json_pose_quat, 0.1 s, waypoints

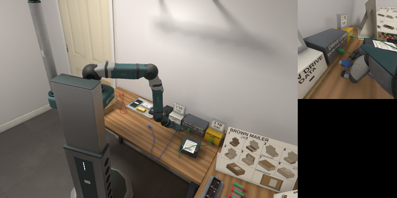R 307 -544 45, 57 -18 -80, -30 -95 0, 5, tips 18 34 106, 18 62 108, 6 45 63. Base. Camera -804 -560 1005, 82 20 -54, 27 -96 6
{"arm": {"position": [0.307, -0.544, 0.045], "rotation": [0.049, 0.937, -0.144, 0.313], "gripper": 0.005, "thumb": [0.018, 0.034, 0.106], "index": [0.018, 0.062, 0.108], "middle": [0.006, 0.045, 0.063]}, "base": [0.000, 0.000, 0.000]}

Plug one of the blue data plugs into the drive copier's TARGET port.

{"arm": {"position": [0.310, -0.548, 0.049], "rotation": [0.051, 0.937, -0.149, 0.312], "gripper": 0.000, "thumb": [0.018, 0.038, 0.104], "index": [0.019, 0.057, 0.106], "middle": [0.006, 0.043, 0.064]}}
